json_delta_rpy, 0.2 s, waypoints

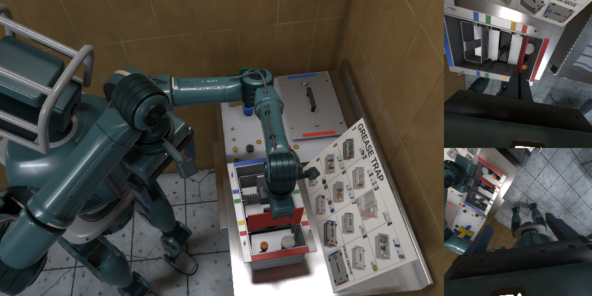R 351 29 562, 0 0 -100, 0 -100 0, 110. L 489 203 266, 0 0 -100, 67 -74 -1, 2. Base. Camera 657 -166 1144, -37 42 -83, 82 57 -7

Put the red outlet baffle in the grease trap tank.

{"right": {"position": {"x": -0.4, "y": 0.1, "z": -0.7}}, "left": {"position": {"x": 0.0, "y": 0.0, "z": -25.0}, "rotation": {"roll": 0.2, "pitch": 0.0, "yaw": -0.1}, "grip": 0.00}, "base": {"forward": -0.4, "left": -0.4, "turn_left": 0.0}}
